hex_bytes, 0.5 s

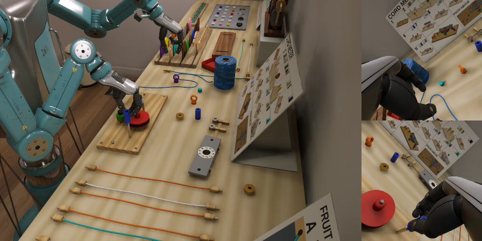R -167 526 774, -1 100 1, 99 1 -16, 6, tips 15 34 124, 21 51 124, 4 59 126. L -38 469 1100, 0 100 0, -99 0 12, 17, tips 15 -25 124, 15 -69 126, 7 -44 74. Base. Camera 643, -1 59 81, 100 1 0

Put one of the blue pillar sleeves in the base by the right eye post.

7FF803866800800800FFF800800800800800800800800800800800800800800800D45800800800800800800800800800800800800
